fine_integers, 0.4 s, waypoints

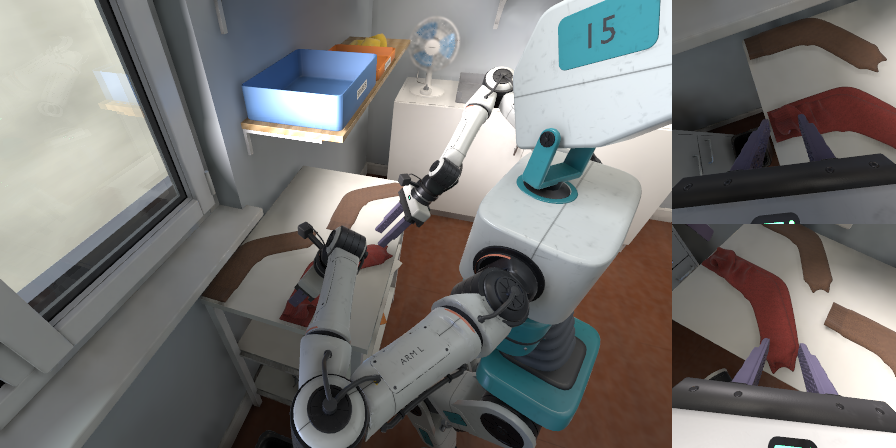R 407 21 860, 40 40 -82, 70 -71 0, 51. L 420 333 881, 48 10 -87, 21 -98 0, 50. Base. Camera 6 631 1545, 52 -54 -66, -73 -68 -2
40677,2148,85980,-25931,-10647,-8079,5083,41982,33282,88075,-29702,-3139,-7812,5030,0,0,0

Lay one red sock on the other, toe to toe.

40612,2290,80771,-23777,-12644,-8475,5683,41993,33273,88067,-29700,-3143,-7810,5030,2,2,-1
